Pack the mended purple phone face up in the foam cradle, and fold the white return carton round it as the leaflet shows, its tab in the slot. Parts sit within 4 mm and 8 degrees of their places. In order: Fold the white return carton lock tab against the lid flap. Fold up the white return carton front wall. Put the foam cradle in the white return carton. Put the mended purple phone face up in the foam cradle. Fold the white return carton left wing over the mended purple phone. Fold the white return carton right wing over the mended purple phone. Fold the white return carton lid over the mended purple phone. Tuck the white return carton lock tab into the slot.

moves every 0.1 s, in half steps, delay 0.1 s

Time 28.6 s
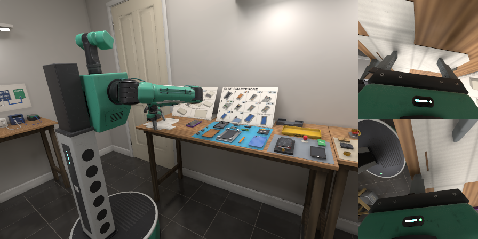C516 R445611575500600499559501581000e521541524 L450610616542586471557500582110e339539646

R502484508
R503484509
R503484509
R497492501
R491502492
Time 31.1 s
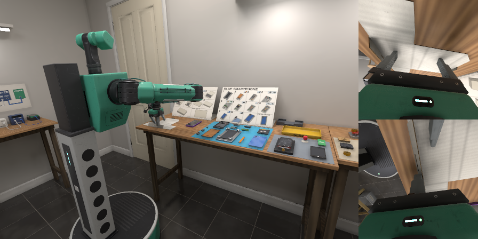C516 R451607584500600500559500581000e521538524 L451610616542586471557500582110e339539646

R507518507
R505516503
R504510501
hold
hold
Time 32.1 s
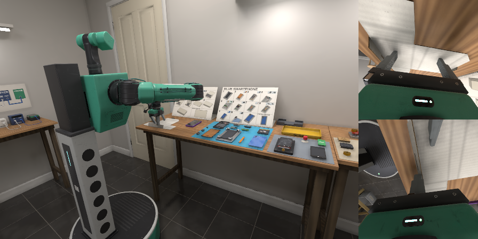C516 R450604583500600500559500581000e521537524 L451610616542586471557500582110e339539646

R530442491 L499466494502498501500e503476502
R552452494 L499466497501486506500
R570462499500500500540 L498468499498472511460
R587472503500500500540 L492470502497468512460
R596476507500500500540 L485470504498468513460
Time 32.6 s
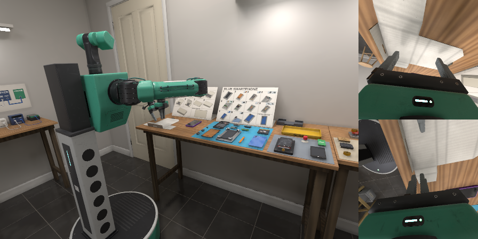C516 R463591582500600500559500581021e526529516 L450602615540588476545504589091e339533646

R598480508498500499540 L479468505498466513460
R596484511498500499540 L475470505498468513460e493468503
R595488513500500500524 L468474508497468512460e487470501
R598490513 L464476510497468512472e484472499
R597490510e508498474 L462478510498468513500
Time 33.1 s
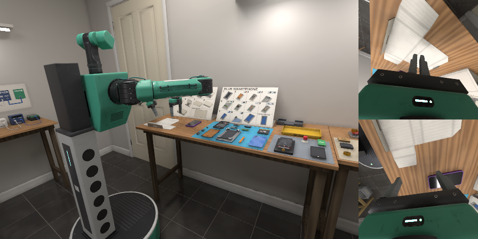C516 R491587585499600500558501581095e531526502 L443594618535592486514509599000e336524647

R595490509e507494478 L462480510498468513500
R591490508 L463478509499468512500
R583500505 L464484507498468513500
R577500508 L460484509497466512500
R562500508 L457486510497468512500
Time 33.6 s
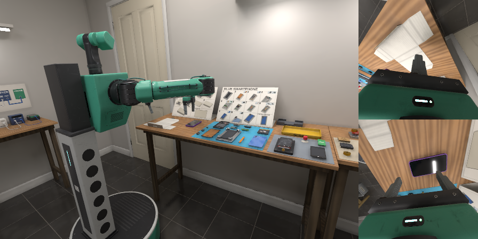C516 R516585587499600500559501581095e533525496 L434589621527596494482511598000e331517647

R533500505 L458488508498468513500
L460488509498468513500
R498498499 L458490505498468513500
L456494504498468513500
L458492505498468513500
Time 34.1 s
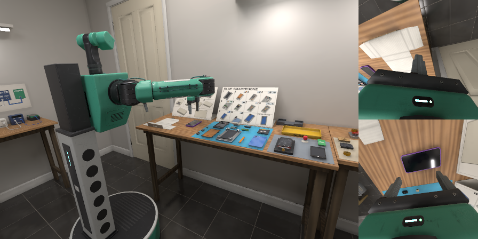C516 R522586588500600500559500581095e533526496 L421586623515599500449508585000e324513646

L458490508497466512500
L459490507497468512500
L459492507498468513500e488486497
L463492504499468512500
L469494503499470512500
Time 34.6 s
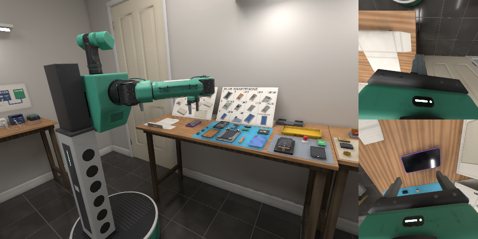C516 R522586588500600500559500581095e533526496 L411584625505600500426503568000e320510645

L482498502499480509500
hold
hold
L498498499
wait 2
R497498498
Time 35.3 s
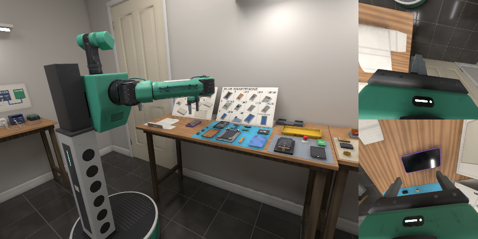C516 R522586588500600500559500581095e533526496 L408584626500600500419500558000e319509645

hold
R497496498
hold
R498498499
hold
B500498500
B501494500
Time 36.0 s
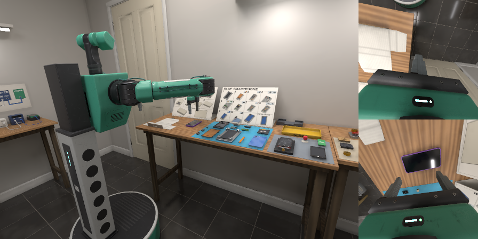C516 R522585588500600500559500581095e533526496 L408584626500600500419500558000e319509645

B503488500
L502498497 B505481500
L504498498500500500500 B506474501
B507468501
L501498496 B509462501
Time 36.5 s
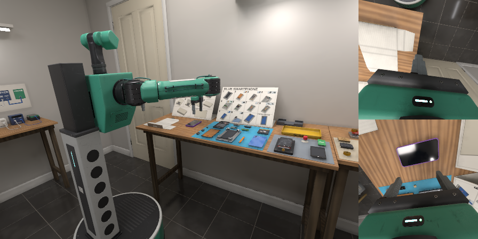C516 R531586585500600500558500581095e541526493 L417584623500600500419500558000e327509641

B510456501
B511451501
B512447501
B513442501
B514439501
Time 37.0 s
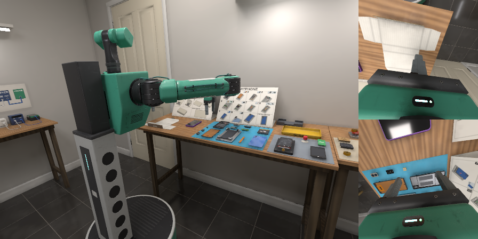C516 R555585575500600500558500581095e564526484 L441584612500600500419500558000e349509631

B515436501
B515434501
B515432501
B516430501
B516430502
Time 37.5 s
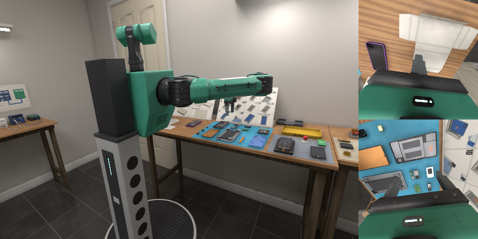C516 R593585560500600500558500582095e605526468 L479584597500600500418500558000e390509615

B516429502
B516429501
B516431501
B515435501
B515436501
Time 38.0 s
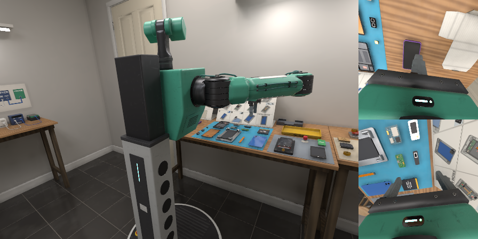C516 R629586546499600500557500582095e641526454 L515584582500600500418500557000e425509600

B514439501
B513443501
B512448501
B511452501
B510457501
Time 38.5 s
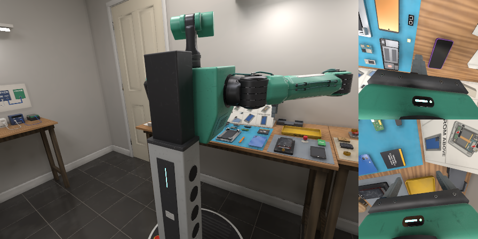C516 R655586536499600500557500582095e665526445 L541584572500600500418500557000e449509590

B508463501
B507468501
B506475500
B504481500
B502488500
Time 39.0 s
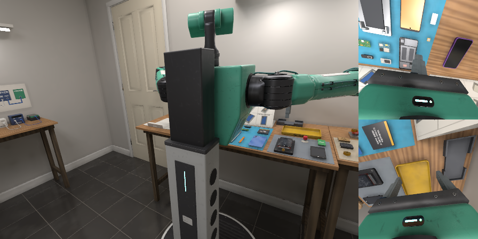C516 R672586530499600500557500582095e684526438 L558584565500600500418500557000e467509583

hold
hold
hold
hold
hold
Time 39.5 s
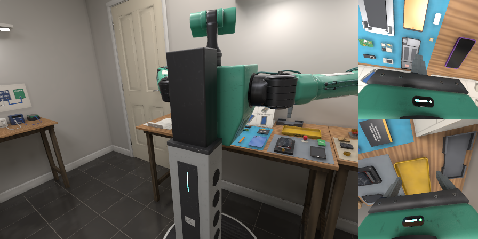C516 R673585529500600500557500582095e687526437 L559584565500600500418500557000e469509581

R516500523508502503497
R531502547514502507500
R540508563516502508500
R544512568517502507500
R546518572517502507500
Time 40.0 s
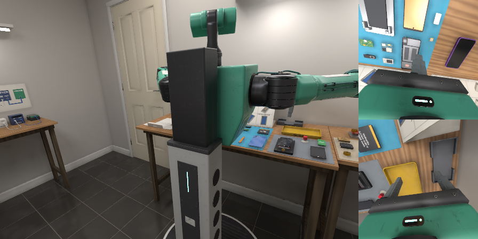C516 R680587540495599509558496581092e686528440 L559584565500600500418500557000e469509581

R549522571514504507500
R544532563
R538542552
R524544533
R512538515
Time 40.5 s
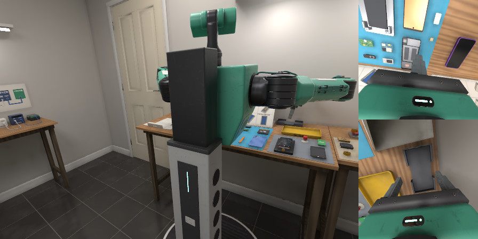C516 R692597558490598517560492580092e679535457 L559584565500600500418500557000e469509581

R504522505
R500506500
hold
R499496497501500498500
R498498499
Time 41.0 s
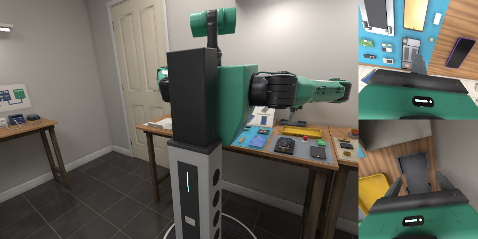C516 R693600558491598517560492580092e678537458 L559584565500600500418500557000e469509581

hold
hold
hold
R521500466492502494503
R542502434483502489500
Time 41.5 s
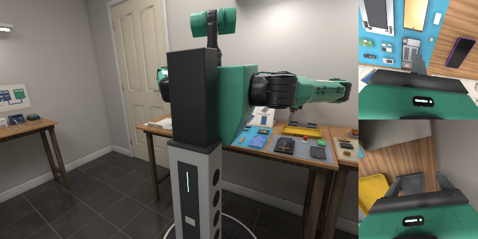C516 R693601558492598516560492580092e678537458 L559584565500600500418500557000e469509581

R547500426482502488500
R542500434482504488500
R524500461488502492500
R506498487495500497500
hold
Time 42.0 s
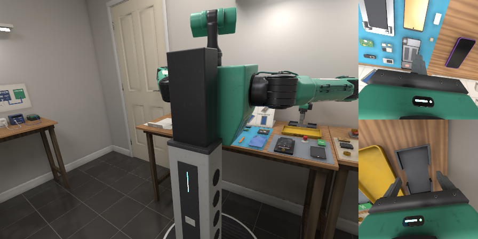C516 R704601543501600503561497579095e682534451 L559584564500600500418500557000e469509581

hold
R500504493500502500500
R502510487500502500497
R501516488500500500508
R499520497500500500497
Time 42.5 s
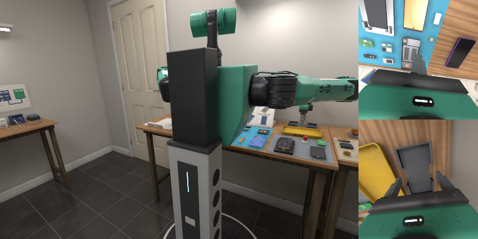C516 R704603541502600502562497579092e682535450 L559584565500600500418500557000e469509581

R497524501
R498526499500500500497
R499520497
R499510497
R498504499
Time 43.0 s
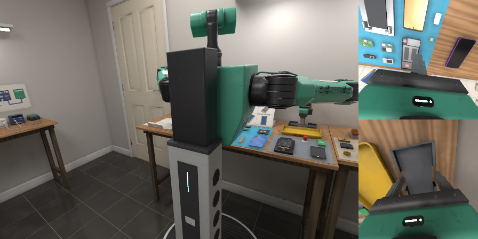C516 R704609541502600502562498579087e681538450 L559584565500600500418500557000e469509581

hold
hold
R499498497500500500497
R499498497500500500496
R499498497500500500497
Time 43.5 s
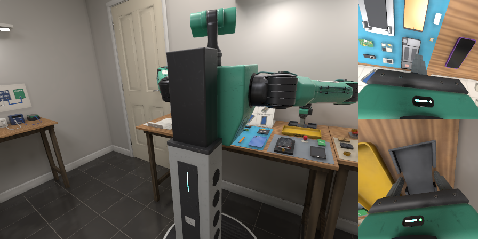C516 R704610541502600502562498579083e681538451 L559584565500600500418500557000e469509581

hold
R498498499500500500497
hold
R497498498501500498497
hold
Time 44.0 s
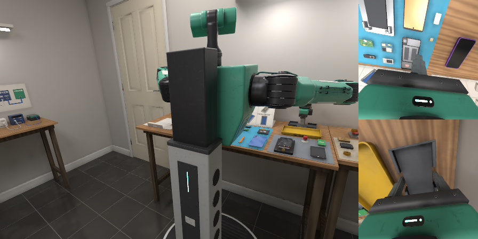C516 R704610541502600502562498579075e681538451 L559584565500600500418500557000e469509581

R498496499500500500497
hold
R498498499500500500497
hold
R499498497
hold
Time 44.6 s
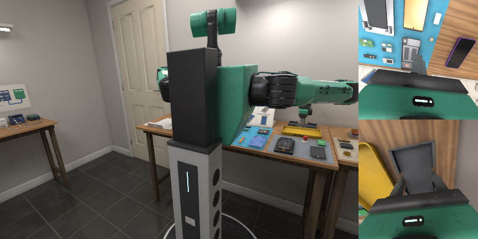C516 R704610541502600502562497579071e681538450 L559584565500600500418500557000e469509581

hold
hold
R498470496
R497442491
R493424481e511460481
R482420469500498500500
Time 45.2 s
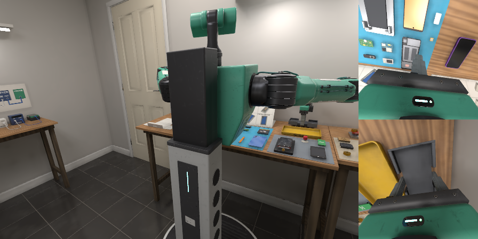C516 R703600539502600502562497579071e683533447 L559584565500600500418500557000e469509581

R456430458
R424452451499496502500
R405468455
R395478459500498500500
R390488462500498500500
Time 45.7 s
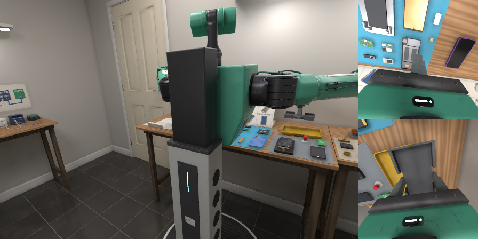C516 R686588529502600502560497580071e687527436 L559584564500600500418500557000e469509581

R391494465499496502500
R393500469
R401502475499498502500e500498507
R417504480499498502500
R431502485501496503500
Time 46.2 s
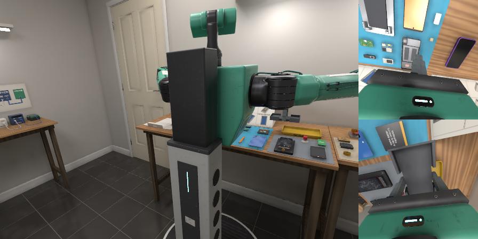C516 R659588521502600502558497582071e688526431 L559584564500600500418500557000e469510581

R458500491
hold
hold
hold
hold
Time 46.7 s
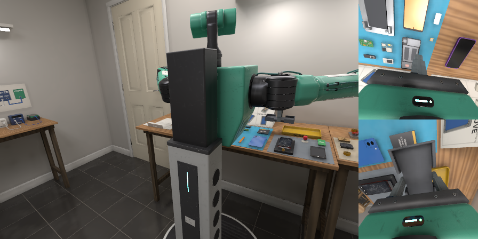C516 R652588520501600503557497582071e687527432 L559584565500600500418500557000e469510581

hold
B499503500
B498510500
B497517500
B496524500
B494530500
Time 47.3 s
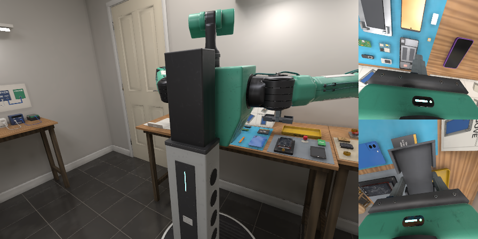C516 R649588521501600503557497582071e684527434 L556584566500600500418500557000e466510583

B493536499
B492542499
B491548500
B490552500
B489557500
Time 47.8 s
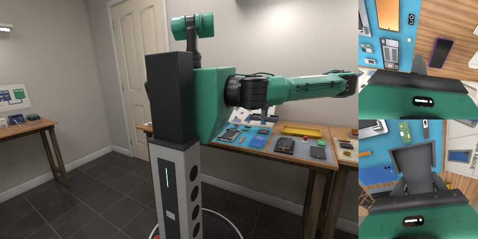C516 R629588529501600503557497582071e664527442 L536584574500600500418500557000e446510591

B488562499
B487565499
B487566500
B486569500
B486569499
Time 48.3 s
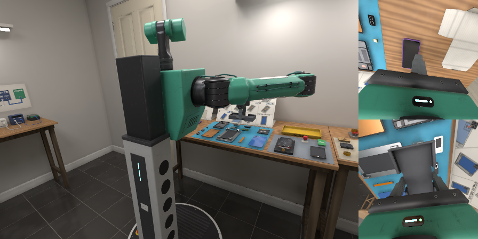C516 R594588544501600503557497582071e625527458 L501584590500600500418500557000e408510608

B486571499
B487571500
B487570500
B487568500
B487567499
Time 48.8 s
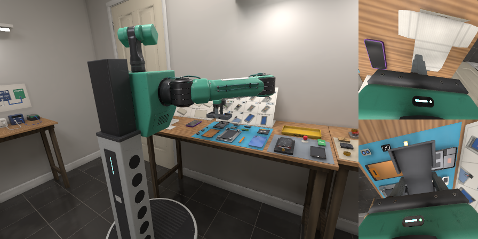C516 R562588558501600502557497582071e597527471 L469584604500600500418500557000e380510621

B488563499
B488560500
B489555500
B490550499
B491545499
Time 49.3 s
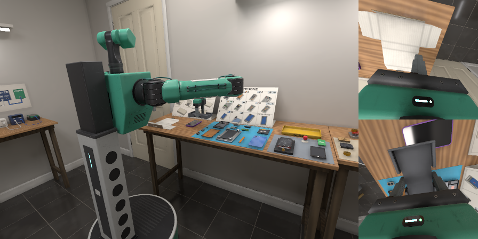C516 R530588572501600502557497582071e565527484 L437584617500600500418500557000e348510634

B492539500
B494533500
B495527500
B496521500
B497514500
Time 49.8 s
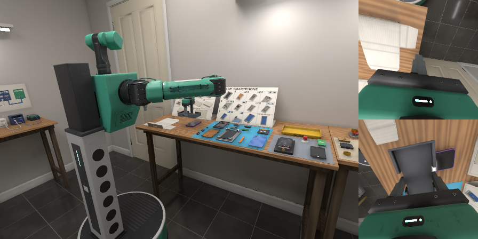C516 R511588580501600502557497582071e546527492 L419584626500600500418500557000e329510643

B499506500
hold
R502500497
hold
hold
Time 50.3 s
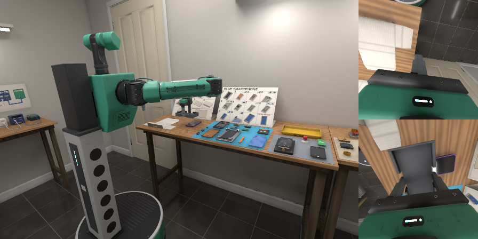C516 R508588581501600503557497582071e543527494 L416584627500600500418500557000e326510644

R473498504
R450502510
R433504518
R422502522
R411502525
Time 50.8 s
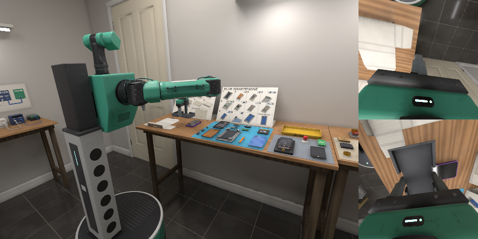C516 R499589584501600503557497582071e542527500 L416584627500600500418500557000e326510644

R405504523
R402506524e468500580
R404508527e461502583
R402514528
R401522525
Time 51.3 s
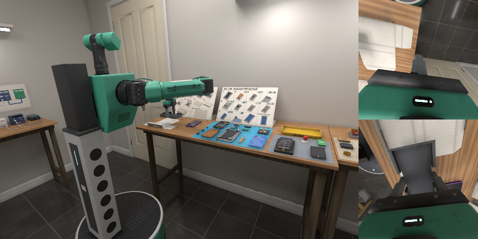C516 R474591591501600502557497582071e534528520 L415584627500600500418500557000e326509644

R409528521500500500500
R423526518
R445532514
R467534509
R488522504
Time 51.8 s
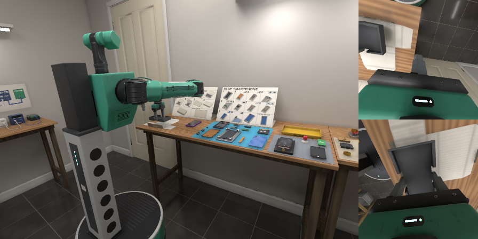C516 R452598597502600502557497582071e523534538 L415584627500600500418500557000e326509644

R498506499
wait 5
R501498498
hold
hold
R499508497
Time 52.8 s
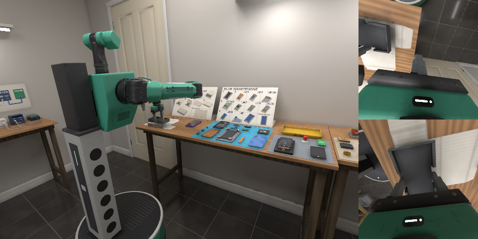C516 R450601598501600502557497582071e521536539 L415584627500600500418500557000e326509644

R498520496
R498528496
R498530496
R498524496
R499514497
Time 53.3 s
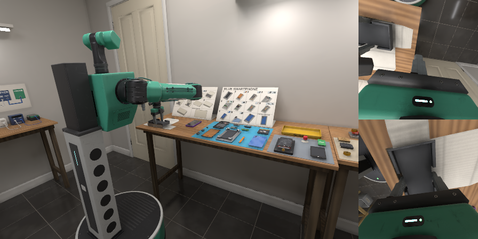C516 R450607598501600502557497582071e521539539 L415584627500600500418500557000e326509644

R498508499
R498504499500500500504
hold
R499496497
R499486497
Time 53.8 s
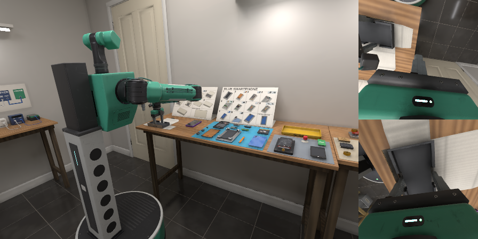C516 R450610598502600502557497582075e520540539 L415584627500600500418500557000e326509644

R499476497
R501466496
R502460497
R508458498
R518464498500498500500
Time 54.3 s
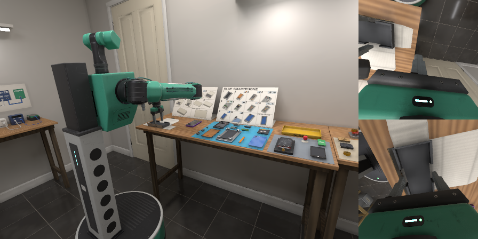C516 R450603598502600502557497582075e521537539 L415584627500600500418500557000e326509644

R534472496500488500500
R544476496500478500500
R552480494500470500500
R554484495498466499520
R554488495498464499500
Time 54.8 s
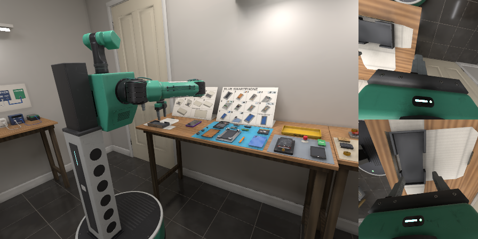C516 R459595597501600502544497590075e526532533 L415584627500600500418500557000e326509644

R555490494500464500500
R557492495500464500500
R557494495500464500500
R557496495498464499500
R557496495498464499500
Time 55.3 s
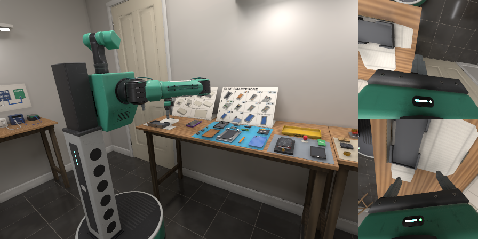C516 R476593596500600502508498600095e533529521 L415584627500600500418500557000e326509644

R558498496500462500500
R560498497500462500500
R557500495498464499500
R554500495498464499500
R554504495500464500500
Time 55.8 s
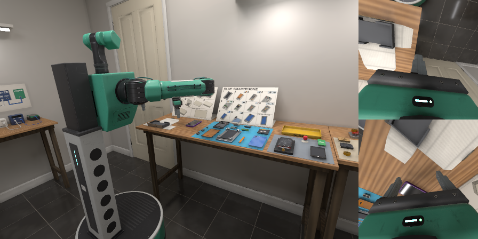C516 R490593596500600501476499597095e537529515 L416584627500600500418500557000e326509644

R554504495500464500500
R557506495500464500500e508496481
R554506495500464500500 Le504502501
R555508496501464498500
R553512497501464498500
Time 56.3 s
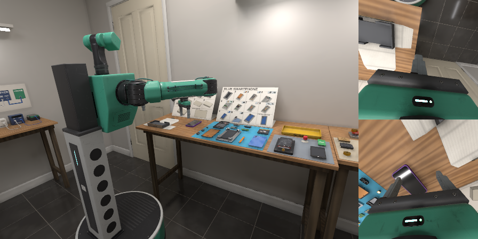C516 R506595595499600501445499583095e539528508 L416584627500600500418500557000e326510644

R549522495498464499500
R544522496498464499500
R531524497500464500500
R517520500500466500500
R508512498501478498500
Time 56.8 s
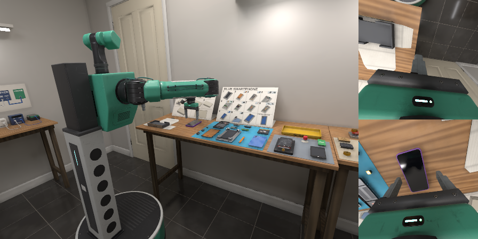C516 R518601594499600500420499560095e540530504 L416584627500600500418500557000e326509644

hold
hold
hold
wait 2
R497498501
R496498499
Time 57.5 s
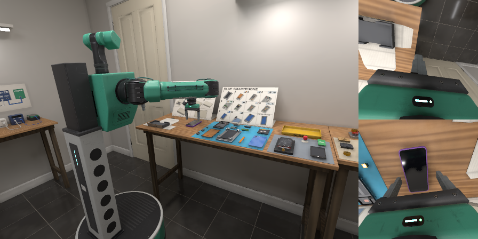C516 R519602594500600501414500552095e540531504 L416584627500600500418500557000e326509644

hold
hold
hold
R508498498500506500500
R514502497498510499497
R511516498500508500508
